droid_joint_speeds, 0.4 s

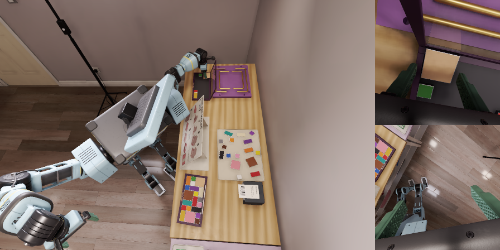R joints 25 134 31 89 138 -111 21, 358 -398 530, 0 0 -100, 0 -100 0, 110. L joints -39 33 91 58 72 -85 -47, -175 790 43, 12 11 -99, 68 -73 0, 68. Torso joints 412. Base. Camera 690 -109 1310, -41 30 -86, 69 72 -7

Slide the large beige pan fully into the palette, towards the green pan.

[0.00, 0.00, 0.00, 0.00, 0.00, 0.00, 0.00, 0.00, 0.03, 0.00, 0.00, 0.01, 0.00, 0.03, 0.01, 0.38, 0.000, 0.000, 0.000, 0.000]
